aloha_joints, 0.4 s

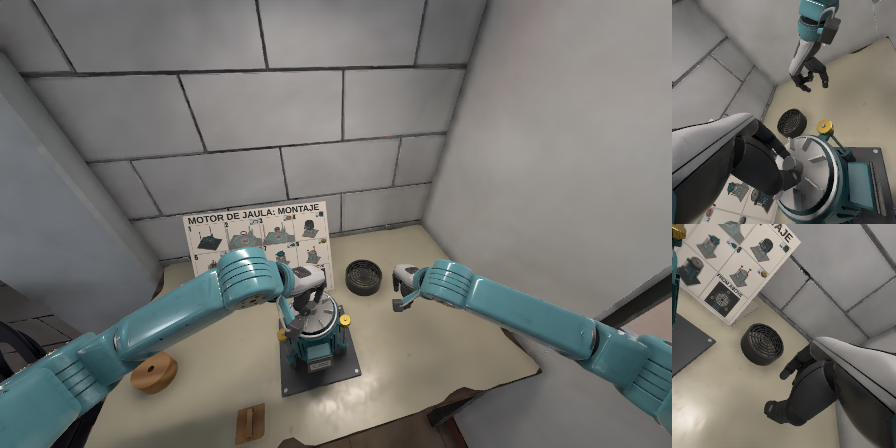R joints 45 46 -61 116 25 -74 59, 470 -186 904, 0 0 -100, 100 8 0, 23, tips 15 20 124, 15 73 125, 6 43 74. L joints 48 28 -58 124 34 -86 36, 410 41 976, -1 1 -100, -80 60 1, 9, tips 16 -30 124, 16 -63 125, 7 -44 63. Torso joints 362. Base. Camera 136 -3 1429, 77 -3 -63, -4 -100 0
[0.839, 0.487, -1.009, 2.161, 0.601, -1.496, 0.622, 0.09, 0.016, -0.030, 0.124, 0.016, -0.063, 0.125, 0.007, -0.044, 0.063, 0.777, 0.801, -1.071, 2.025, 0.431, -1.285, 1.022, 0.24, 0.015, 0.020, 0.124, 0.015, 0.073, 0.125, 0.006, 0.043, 0.074, 0.362, 0.000, 0.000, 0.000]

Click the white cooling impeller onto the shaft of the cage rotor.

[0.838, 0.488, -1.008, 2.160, 0.600, -1.492, 0.621, 0.00, 0.015, -0.030, 0.124, 0.016, -0.062, 0.125, 0.007, -0.045, 0.063, 0.800, 0.758, -1.070, 1.975, 0.436, -1.293, 1.010, 0.24, 0.015, 0.020, 0.124, 0.015, 0.073, 0.125, 0.006, 0.044, 0.074, 0.362, 0.000, 0.000, 0.000]
